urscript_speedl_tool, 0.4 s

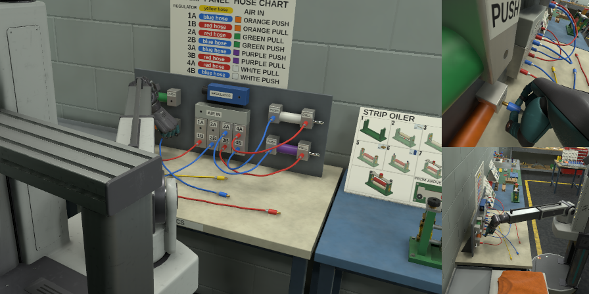R -183 638 1654, -10 89 45, 89 28 -35, 0, tips 18 36 104, 19 58 102, 7 32 69, -8 29 64, -17 31 56. Base. Camera 719, 2 38 93, 100 -4 0

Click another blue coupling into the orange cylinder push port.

speedl(in_tool([-0.013, 0.001, -0.004, 0.00, 0.00, 0.00]), a=5)
rq_move(255)
set_thumb([-0.002, -0.011, 0.014])
set_index([-0.003, 0.010, 0.015])
set_middle([0.000, 0.000, 0.000])
set_ring([-0.001, 0.002, 0.002])
set_little([-0.001, 0.000, -0.002])
set_base([0.000, 0.000, 0.000])
